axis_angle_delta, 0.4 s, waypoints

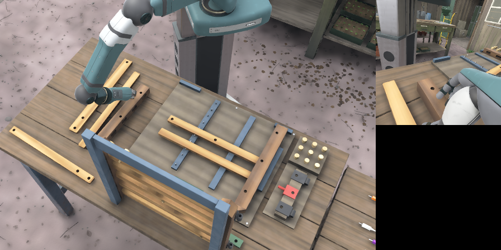R 187 -417 61, -48 10 -87, 20 98 0, 33, tips 15 14 124, 15 80 125, 6 44 74. Base. Camera 1196 -414 1397, -51 13 -85, 26 97 0

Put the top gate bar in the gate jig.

position: 0.0 0.0 0.0; rotation: -0.85 0.48 -0.22 0.1; gripper: 3.3; thumb: 0.0 0.0 0.0; index: 0.0 0.0 0.0; middle: 0.0 0.0 0.0
base: 1.9 0.0 -3.1
